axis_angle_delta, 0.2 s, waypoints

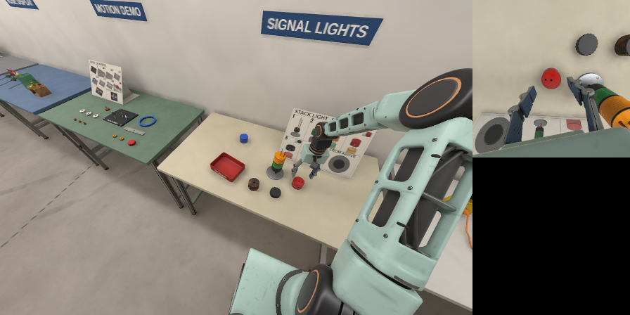R 542 26 104, 0 0 -100, -27 96 0, 77. Base. Camera -7 165 762, 60 25 -76, 38 -93 0

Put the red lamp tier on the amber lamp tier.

position: -0.1 -0.1 -0.7; rotation: -0.28 -0.58 0.77 0.2
base: 0.0 0.0 0.0
